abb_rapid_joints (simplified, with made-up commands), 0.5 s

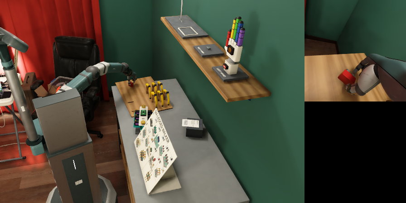R joints 63 70 43 29 5, 437 -691 49, 4 2 -100, 40 -92 0, 25, tips 15 20 124, 15 74 125, 6 44 74. Torso joints 602. Base. Camera -1373 131 1258, 71 -40 -58, -49 -87 0
MoveAbsJ [62.6,70.4,43.2,29.3,4.6], v10, fine, tool0;
g_MoveTo 24.5;
Set_thumb [15.2,19.6,124.0];
Set_index [15.4,74.5,125.5];
Set_middle [6.5,43.7,74.5];
Set_torso [601.6];
Set_base [0.0,0.0,0.0];

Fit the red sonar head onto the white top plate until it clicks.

MoveAbsJ [62.7,71.0,43.1,28.7,4.6], v20, fine, tool0;
g_MoveTo 18.5;
Set_thumb [15.2,23.6,124.0];
Set_index [15.4,69.5,125.5];
Set_middle [6.5,43.7,74.6];
